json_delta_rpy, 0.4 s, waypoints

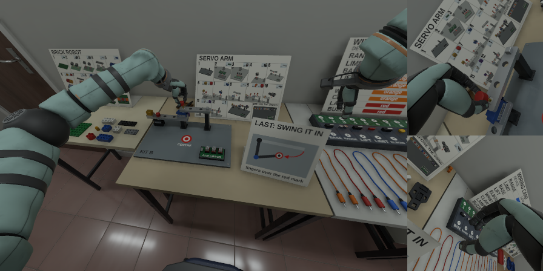R 569 -309 1032, -9 -29 -95, 95 -32 1, 32, tips 13 17 105, 18 61 105, 3 62 106. L 688 192 953, 1 -2 -100, -88 47 -2, 7, tips 13 -26 104, 14 -52 105, 5 -38 53. Base. Head 9 32. Camera 211 14 1265, 68 13 -72, 15 -99 -4

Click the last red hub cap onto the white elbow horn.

{"right": {"position": {"x": 0.3, "y": 0.1, "z": -0.3}, "thumb": {"thumb_x": 0.2, "thumb_y": -0.5, "thumb_z": 0.0}, "index": {"index_x": -0.1, "index_y": 0.4, "index_z": 0.0}, "middle": {"middle_x": 0.0, "middle_y": 0.1, "middle_z": 0.0}}, "left": {"position": {"x": -0.4, "y": -1.5, "z": -1.1}, "rotation": {"roll": 0.1, "pitch": -0.1, "yaw": 0.1}, "grip": 0.00, "thumb": {"thumb_x": 1.2, "thumb_y": -9.6, "thumb_z": -2.8}, "index": {"index_x": 1.1, "index_y": 9.0, "index_z": -2.9}, "middle": {"middle_x": 0.0, "middle_y": 0.0, "middle_z": -0.1}}, "head": {"pan": -0.1, "tilt": 0.0}}
